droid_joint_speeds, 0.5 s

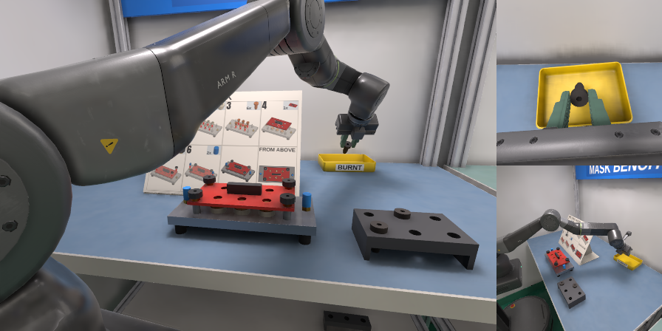R joints 21 76 20 27 50 -43, 895 -292 92, 66 13 -74, 19 -98 0, 25. Torso joints 477. Base. Camera -9 -212 265, 92 28 -28, 28 -96 -2

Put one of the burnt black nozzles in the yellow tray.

[0.01, 0.12, -0.03, 0.04, -0.07, -0.06, 0.68, 0.000, 0.000, 0.000, 0.000]
